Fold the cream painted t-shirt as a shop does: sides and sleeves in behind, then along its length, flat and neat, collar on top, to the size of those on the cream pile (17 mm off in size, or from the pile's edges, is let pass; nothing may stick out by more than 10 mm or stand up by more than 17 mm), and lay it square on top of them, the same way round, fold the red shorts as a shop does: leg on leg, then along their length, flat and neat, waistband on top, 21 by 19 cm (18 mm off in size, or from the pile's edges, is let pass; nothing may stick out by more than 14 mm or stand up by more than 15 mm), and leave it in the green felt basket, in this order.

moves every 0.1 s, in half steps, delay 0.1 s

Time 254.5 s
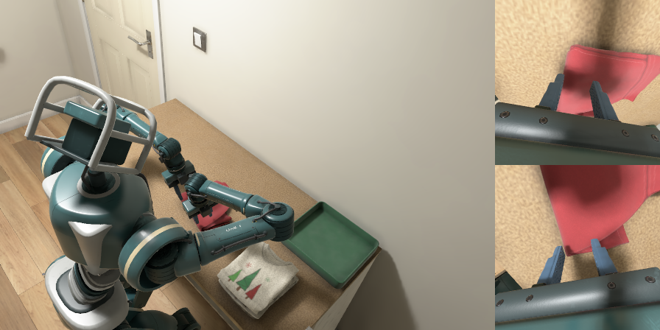C542 R485760464508598520582482554042e540689409 L467759490526596492582482555042e390701535

hold
hold
R495508498 L498510499
R491518496e496506509 L496518498
R489524495e495510511 L496526498
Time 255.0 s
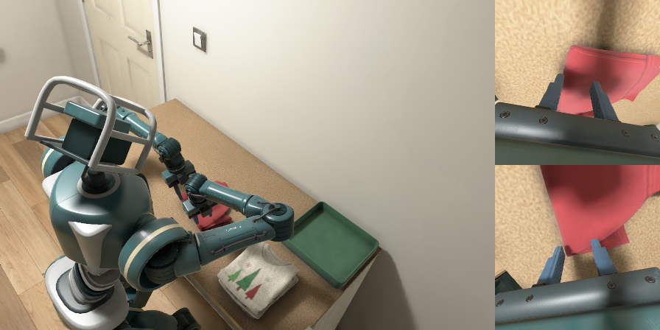C542 R484760464507598520582483554042e540690409 L467760491526596492582482555042e390702535

R494528495e497514507 L499528497
R496530498 L501530498e505508498
R500530500 L500530500
R500528500 L502526501
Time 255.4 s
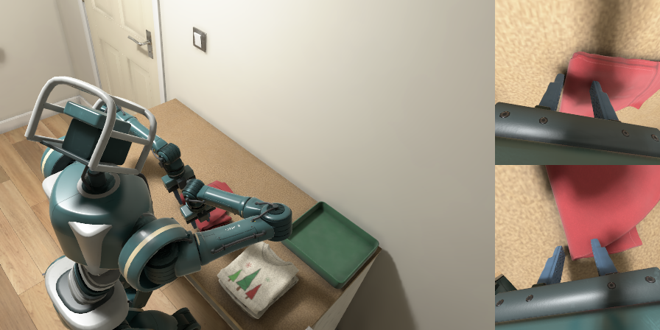C542 R483766463507598520582483554042e539693411 L467766490526596492582483555042e390704535

R500524500 L500522500
R502512501 L500512500
hold
hold
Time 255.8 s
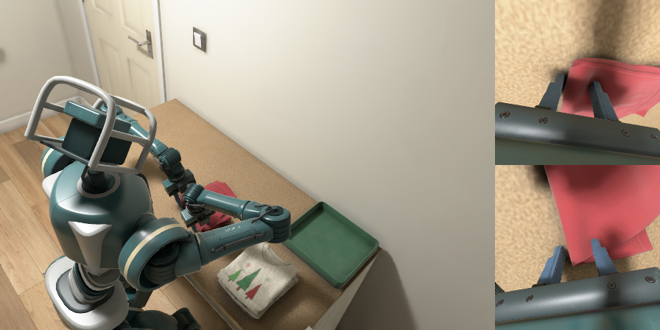C542 R483771463507598520582483554042e539695411 L467770490526596492582482555042e391706535

R507500503498500499460 L506500505500500500460
R512500508498500499460 L512498508500500500460
R513498510500500500460 L512498508499500502463
R510498507500500500490 L508500506
